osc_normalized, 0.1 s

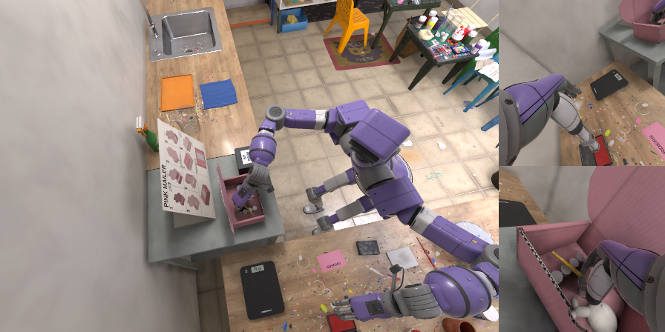R 605 -6 9, 0 0 -100, 90 43 0, 0, tips 17 36 106, 19 55 107, 6 45 65, -10 42 57. L 340 455 168, 0 0 -100, -100 0 0, 96, tips 15 12 123, 21 -106 124, 4 -106 125, -13 -107 122. Base. Camera 633 324 1065, -9 -44 -89, -97 25 -3

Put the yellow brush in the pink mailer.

[0.000, 0.000, 0.000, 0.000, 0.000, 0.000, 1.00, 0.005, -0.008, 0.000, -0.001, 0.012, 0.004, 0.000, 0.000, 0.000, 0.000, 0.000, 0.000, 0.000, 0.000, 0.000, 0.000, 0.000, 0.000, -1.00, 0.000, 0.000, 0.000, 0.000, 0.000, 0.000, 0.000, 0.000, 0.000, 0.000, 0.000, 0.000, 0.000, 0.000, 0.000]
